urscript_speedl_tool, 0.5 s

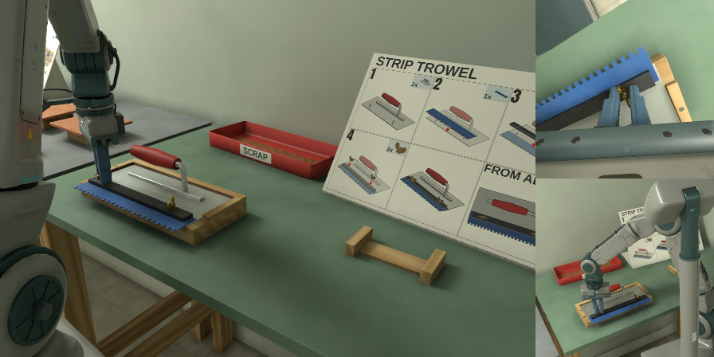R -304 338 785, 0 100 0, -51 0 86, 12. Base. Camera 396, 1 40 92, 100 -1 0

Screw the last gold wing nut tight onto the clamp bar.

speedl(in_tool([0.000, 0.002, 0.000, -0.01, -0.01, 0.92]), a=5)
rq_move(157)
set_base([0.000, 0.000, 0.000])
